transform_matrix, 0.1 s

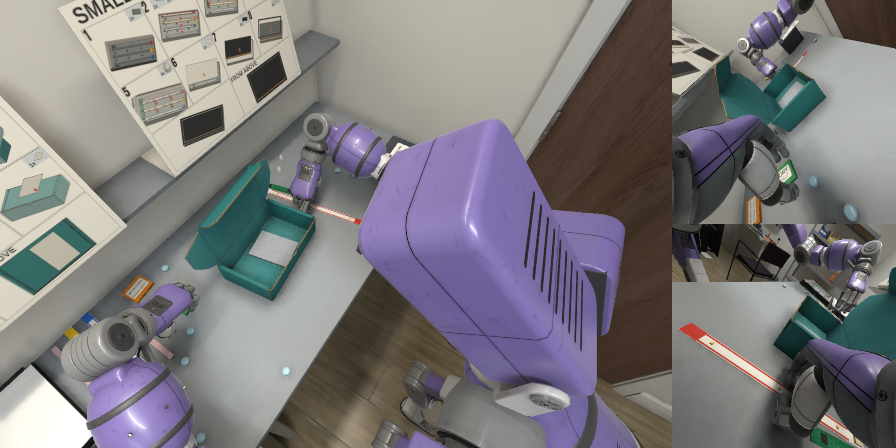R 600 -240 848, 3 0 -100, -17 99 0, 5, tips 17 32 107, 18 60 108, 6 44 68, -10 40 60. L 618 182 928, 24 4 -97, -16 99 0, 40, tips 15 -20 124, 21 -74 125, 4 -75 125, -12 -75 122. Base. Camera 228 208 1620, 30 -47 -83, -84 -54 0
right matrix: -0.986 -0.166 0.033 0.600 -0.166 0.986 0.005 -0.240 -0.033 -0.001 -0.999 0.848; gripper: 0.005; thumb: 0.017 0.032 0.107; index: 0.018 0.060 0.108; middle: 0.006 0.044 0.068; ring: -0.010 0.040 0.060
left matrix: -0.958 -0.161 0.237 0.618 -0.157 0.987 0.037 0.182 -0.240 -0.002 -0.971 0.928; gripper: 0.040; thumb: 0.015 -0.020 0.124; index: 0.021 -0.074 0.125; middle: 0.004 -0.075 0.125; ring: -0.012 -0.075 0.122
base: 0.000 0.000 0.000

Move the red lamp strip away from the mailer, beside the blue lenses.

right matrix: -0.986 -0.166 0.034 0.600 -0.165 0.986 0.006 -0.240 -0.034 0.000 -0.999 0.855; gripper: 0.000; thumb: 0.019 0.047 0.099; index: 0.020 0.046 0.100; middle: 0.006 0.044 0.065; ring: -0.010 0.041 0.058
left matrix: -0.958 -0.161 0.237 0.617 -0.157 0.987 0.037 0.181 -0.240 -0.002 -0.971 0.928; gripper: 0.039; middle: 0.004 -0.074 0.125
